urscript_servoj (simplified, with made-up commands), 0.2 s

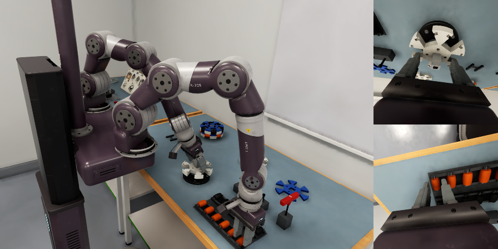R joints 55 42 27 99 0 12 -54, 264 -481 35, -1 1 -100, 1 100 1, 30. L joints -57 21 65 67 -61 25 112, 363 -122 74, 43 1 -90, 1 100 1, 75. Torso joints 772. Base. Camera -246 -859 669, 54 73 -41, 81 -58 4
right: servoj([0.9614, 0.7354, 0.4725, 1.7294, -0.0027, 0.2115, -0.9506])
right: rq_move(175)
left: servoj([-0.9882, 0.3670, 1.1319, 1.1690, -1.0690, 0.4311, 1.9576])
left: rq_move(52)
set_torso([0.772])
set_base([0.000, 0.000, 0.0000])

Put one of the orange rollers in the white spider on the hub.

right: servoj([0.9589, 0.7662, 0.4836, 1.7112, -0.0053, 0.1850, -0.9451])
left: servoj([-0.9640, 0.3100, 1.0817, 1.2603, -0.9957, 0.4009, 1.8726])
set_base([0.000, 0.000, 0.0001])
